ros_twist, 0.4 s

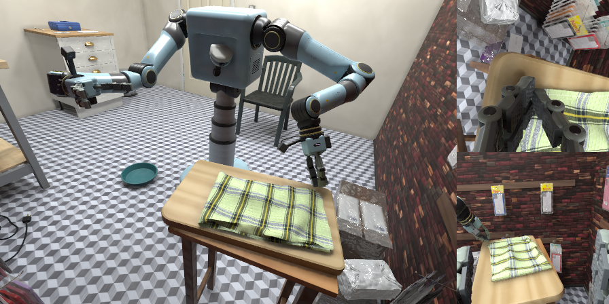R 654 20 981, 0 100 9, 100 0 -1, 104. L 412 571 763, 31 48 -82, 79 35 50, 0. Camera 996 544 1174, -75 -38 -54, -49 87 7

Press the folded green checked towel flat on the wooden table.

right_twist: {linear: {x: 0.000, y: 0.000, z: 0.000}, angular: {x: 0.00, y: 0.00, z: 0.00}}
right_gripper: {position: 0.104}
left_twist: {linear: {x: 0.000, y: -0.002, z: 0.008}, angular: {x: 0.00, y: 0.00, z: 0.00}}
left_gripper: {position: 0.000}
